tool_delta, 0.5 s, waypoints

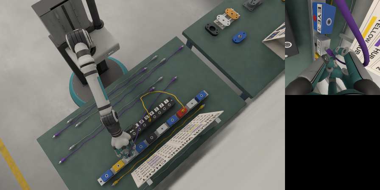R -87 1203 99, 34 71 -62, -24 -57 -78, 25, tips 0 23 110, 14 -5 146, -16 -18 83, -9 12 146, -23 -8 146. Base. Camera 1311, -1 94 34, 100 1 0

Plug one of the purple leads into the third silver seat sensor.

R500500500500500500495t500506490i482506489m503501511r512485489l500500500 B500500500
